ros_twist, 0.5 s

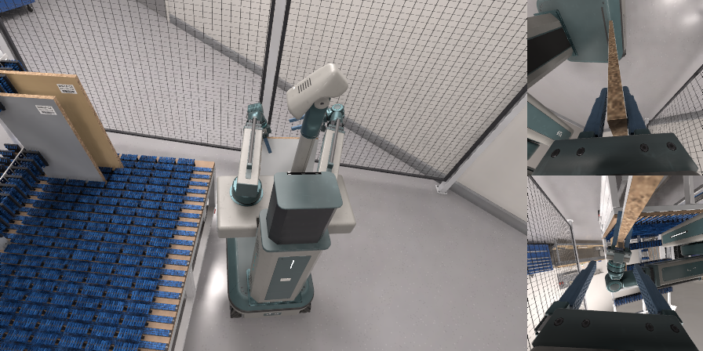R 448 -94 866, -5 94 -32, -97 3 24, 70. L 396 18 733, -30 -36 -88, 95 -4 -31, 26. Camera -801 306 2076, 60 -14 -79, -10 -99 10

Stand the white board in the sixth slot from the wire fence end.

right_twist: {linear: {x: -0.034, y: -0.047, z: -0.119}, angular: {x: -0.56, y: 0.01, z: 0.13}}
right_gripper: {position: 0.070}
left_twist: {linear: {x: 0.001, y: 0.005, z: -0.013}, angular: {x: 0.17, y: -0.02, z: -0.03}}
left_gripper: {position: 0.000}
